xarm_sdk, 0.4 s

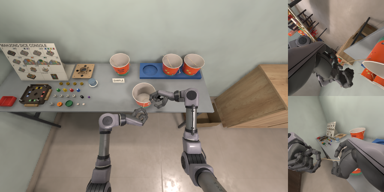R 484 -52 999, -46 66 -59, 77 63 10, 5, tips 16 32 108, 22 60 109, 5 44 74, -11 40 66, -27 38 59. L 443 -14 1004, 73 -68 -6, 61 61 50, 0, tips 14 -41 108, 21 -48 109, 5 -45 63, -12 -43 56, -28 -40 51. Base. Head 0 62. Camera 224 0 1596, 47 0 -88, 0 -100 0
right.set_servo_cartesian([483.5, -51.9, 999.0, 170.4, -53.1, 136.8])
right.set_gripper_position(41)
right.move_thumb(15.6, 32.4, 108.5)
right.move_index(22.1, 60.5, 109.5)
right.move_middle(5.0, 43.6, 74.0)
right.move_ring(-11.3, 40.4, 66.2)
right.move_little(-27.1, 37.8, 59.4)
left.set_servo_cartesian([442.6, -13.7, 1004.4, 96.9, 60.0, 52.9])
left.set_gripper_position(0)
left.move_thumb(14.1, -41.4, 108.2)
left.move_index(21.0, -48.3, 109.1)
left.move_middle(5.0, -44.7, 62.9)
left.move_ring(-11.8, -43.2, 55.6)
left.move_little(-27.7, -39.8, 50.9)
base.move(0.0, 0.0, 0.0)
head.move(0.1, 62.1)

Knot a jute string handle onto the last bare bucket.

right.set_servo_cartesian([452.4, -40.5, 1011.1, 181.8, -64.5, 115.0])
right.set_gripper_position(43)
right.move_thumb(15.7, 32.5, 108.5)
right.move_index(22.2, 60.8, 109.8)
right.move_middle(5.0, 43.6, 74.1)
right.move_ring(-11.4, 40.3, 66.3)
right.move_little(-26.5, 37.1, 59.0)
left.set_servo_cartesian([432.8, -14.3, 1030.1, 109.0, 65.7, 68.0])
left.move_thumb(16.4, -48.5, 104.9)
left.move_index(20.1, -41.4, 104.6)
left.move_middle(5.0, -44.7, 62.8)
left.move_ring(-11.6, -43.3, 55.7)
left.move_little(-27.4, -39.5, 51.4)
